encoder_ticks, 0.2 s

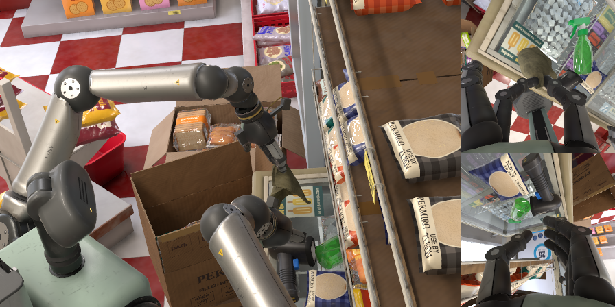R joints -11 115 66 141 -73 26 60, 416 -221 1007, 57 23 -79, -38 93 0, 19, tips 0 -19 145, 23 17 147, 0 18 147, -23 17 147. L joints 141 4 -121 76 -55 48 -114, 595 -48 996, 20 -24 -95, -31 -94 17, 3, tips 0 15 147, 23 -90 139, 0 -5 143, -23 -104 128. Torso joints 478. Camera -379 -1018 2109, 52 60 -61, 69 -71 -11
1925,3353,2801,3649,1220,2348,2733,19,0,-19,145,23,17,147,0,18,147,-23,17,147,3656,2094,673,2916,1426,2592,751,3,0,15,147,23,-90,139,0,-5,143,-23,-104,128,478

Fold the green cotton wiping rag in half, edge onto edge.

1925,3352,2801,3649,1220,2348,2733,19,0,-20,145,23,17,147,0,18,147,-23,17,147,3651,2074,675,2885,1389,2608,814,0,0,11,145,23,-90,139,0,1,140,-23,-104,128,478
